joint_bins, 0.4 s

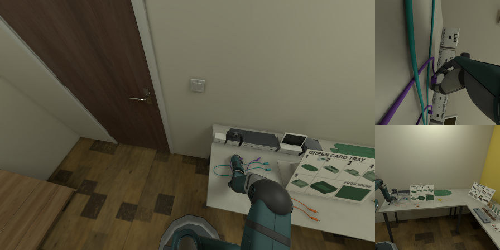R joints -76 74 94 -55 -59, 233 626 16, 64 48 -60, -49 86 15, 7, tips 15 39 125, 21 81 125, 5 41 64. Torso joints 735. Base. Head 100 54. Camera -73 245 877, -10 58 -81, 98 17 0

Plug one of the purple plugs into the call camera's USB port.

128 128 128 128 128 0 131 141 122 130 119 127 128 128 128 128 128 128 128 128 128
